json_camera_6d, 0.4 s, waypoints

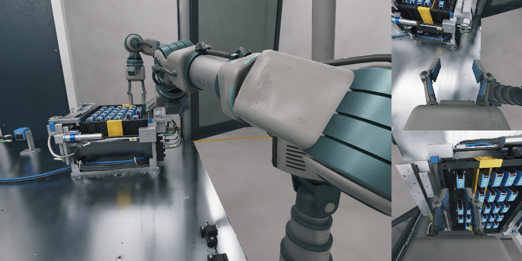R -238 -120 904, -1 96 28, -99 3 -15, 36. L -80 -49 597, -21 33 92, 96 -9 26, 70. Base. Camera 413, -1 -96 -28
{"right": {"position": [-0.238, -0.120, 0.904], "rotation": [0.153, 0.274, -0.949, -0.988, 0.031, -0.151], "gripper": 0.036}, "left": {"position": [-0.080, -0.049, 0.597], "rotation": [-0.164, -0.939, 0.301, 0.963, -0.087, 0.255], "gripper": 0.070}, "base": [0.000, 0.000, 0.000]}

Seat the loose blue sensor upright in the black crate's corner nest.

{"right": {"position": [-0.199, -0.137, 0.904], "rotation": [0.153, 0.272, -0.950, -0.988, 0.034, -0.149], "gripper": 0.036}, "left": {"position": [-0.079, -0.049, 0.597], "rotation": [-0.165, -0.935, 0.314, 0.963, -0.085, 0.254], "gripper": 0.070}, "base": [0.000, -0.001, 0.000]}
